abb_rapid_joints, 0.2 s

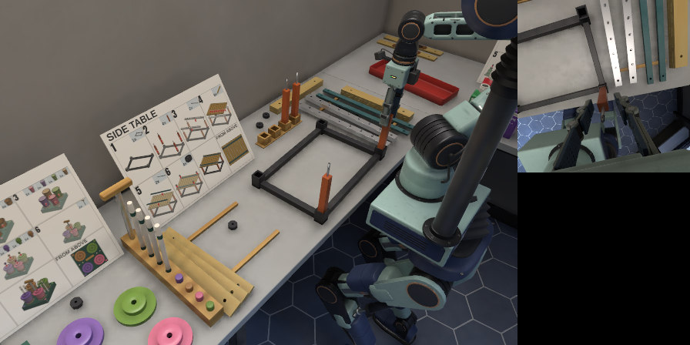R joints 126 53 123 139 -43 80 16, 228 -147 169, 0 0 -100, 5 -100 0, 48. Torso joints 276. Base. Camera -172 908 880, 49 -55 -67, -75 -67 0
MoveAbsJ [126.4,53.1,122.7,138.6,-43.1,80.3,16.2], vmax, fine, tool0;
g_MoveTo 48.1;
Set_torso [276.0];
Set_base [0.0,0.0,0.0];

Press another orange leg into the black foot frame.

MoveAbsJ [123.8,51.8,126.1,132.3,-39.6,85.5,12.8], vmax, fine, tool0;
